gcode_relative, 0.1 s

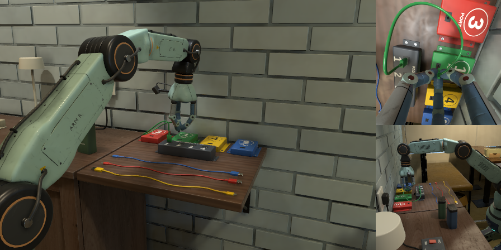R 604 -144 870, 2 8 -100, 89 -45 -2, 2, tips 0 -8 147, 7 7 147, -7 4 145. Base. Camera -417 -411 1159, 94 22 -26, 23 -97 1

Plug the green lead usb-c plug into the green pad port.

G91 G1 X-0.6 Y0.0 Z-3.3 A0.0 B0.0 C0.0 S0.0
